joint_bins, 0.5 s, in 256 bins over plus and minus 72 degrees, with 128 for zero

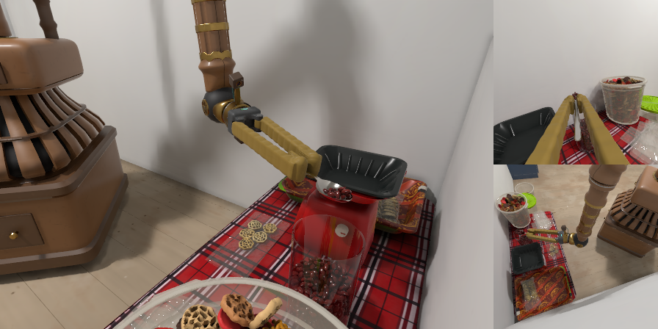R joints -64 72 103 -134 80 -3, 660 798 230, 94 32 -11, 32 -95 0, 5. Camera 1043 641 426, -89 15 -43, 17 98 -1

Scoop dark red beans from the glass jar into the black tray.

116 128 120 149 122 119 0
